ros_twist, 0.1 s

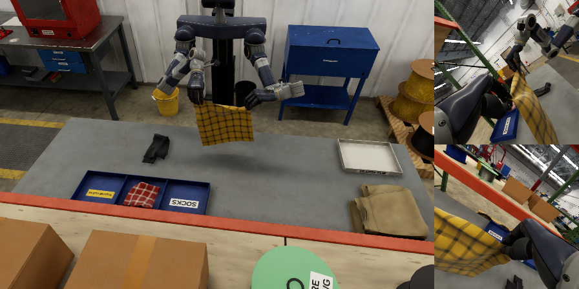R 578 -31 346, 30 11 -95, 95 0 30, 0, tips 14 40 125, 21 51 126, 3 48 126, -13 47 122, -28 49 110. L 575 207 340, 12 -60 -79, -15 77 -62, 0, tips 16 -42 122, 21 -57 125, 4 -58 124, -13 -54 122, -27 -55 110. Base. Camera 1714 217 1183, -71 -11 -70, -13 99 -2

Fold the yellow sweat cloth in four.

right_twist: {linear: {x: 0.000, y: 0.000, z: 0.017}, angular: {x: -0.05, y: -0.02, z: -0.02}}
right_gripper: {position: 0.000}
right_thumb: {thumb_x: 0.000, thumb_y: 0.000, thumb_z: 0.000}
right_index: {index_x: 0.000, index_y: 0.000, index_z: 0.000}
right_middle: {middle_x: 0.000, middle_y: 0.000, middle_z: 0.000}
right_ring: {ring_x: 0.000, ring_y: 0.000, ring_z: 0.000}
right_little: {little_x: 0.000, little_y: 0.000, little_z: 0.000}
left_twist: {linear: {x: 0.002, y: 0.001, z: -0.007}, angular: {x: -0.01, y: 0.00, z: 0.04}}
left_gripper: {position: 0.000}
left_thumb: {thumb_x: 0.000, thumb_y: 0.000, thumb_z: 0.000}
left_index: {index_x: 0.000, index_y: 0.000, index_z: 0.000}
left_middle: {middle_x: 0.000, middle_y: 0.000, middle_z: 0.000}
left_ring: {ring_x: 0.000, ring_y: 0.000, ring_z: 0.000}
left_little: {little_x: 0.000, little_y: 0.000, little_z: 0.000}
cmd_vel: {linear: {x: 0.000, y: 0.000}, angular: {z: 0.00}}
